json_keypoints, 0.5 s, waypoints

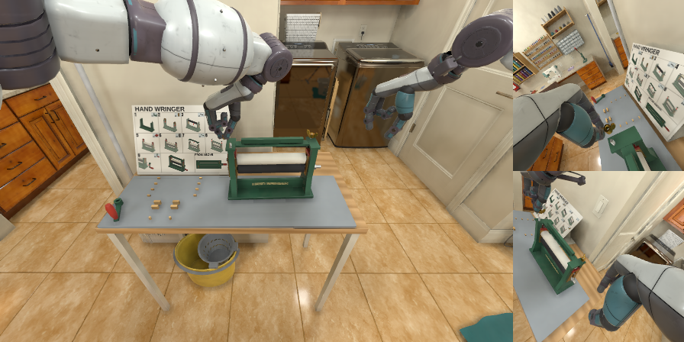R 725 -394 326, 0 0 -100, 93 38 0, 24, tips 21 27 153, 22 89 154, 9 54 92. L 798 51 287, 3 8 -100, 3 -100 -8, 0, tips 21 -49 153, 26 -67 155, 9 -56 79. Base. Head -4 38. Camera 220 -7 590, 79 -6 -62, -8 -100 0
{"right": {"points": [724.7, -393.5, 445.9, 704.4, -402.0, 325.9, 744.8, -385.4, 325.9], "thumb": [21.3, 27.3, 152.8], "index": [22.2, 88.8, 154.5], "middle": [8.9, 54.0, 92.5]}, "left": {"points": [794.3, 40.8, 406.6, 798.6, 40.8, 286.2, 798.1, 60.7, 287.9], "thumb": [21.4, -49.3, 152.7], "index": [25.8, -67.3, 154.7], "middle": [8.6, -55.7, 78.8]}, "base": [0.0, 0.0, 0.000], "head": [-0.077, 0.664]}

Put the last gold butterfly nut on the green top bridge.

{"right": {"points": [724.7, -392.7, 446.6, 704.7, -401.1, 326.6, 744.9, -384.6, 326.6], "thumb": [21.4, 27.9, 152.7], "index": [22.2, 88.7, 154.4], "middle": [8.8, 54.1, 92.7]}, "left": {"points": [788.2, 22.5, 397.0, 792.2, 22.7, 276.6, 791.6, 42.6, 278.3], "thumb": [25.0, -64.3, 147.7], "index": [27.6, -53.1, 149.1], "middle": [8.6, -54.9, 79.4]}, "base": [0.1, 0.0, 0.000]}
